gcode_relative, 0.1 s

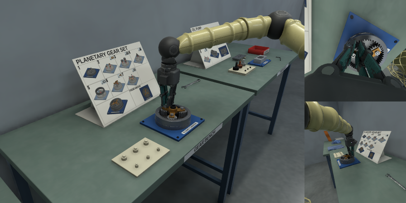R 778 -140 81, 0 0 -100, -100 -8 0, 12. Base. Camera 292 634 530, 53 -72 -44, -81 -59 0

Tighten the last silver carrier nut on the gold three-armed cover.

G91 G1 X0.8 Y-0.6 Z0.0 A0.0 B0.0 C0.5 S0.0
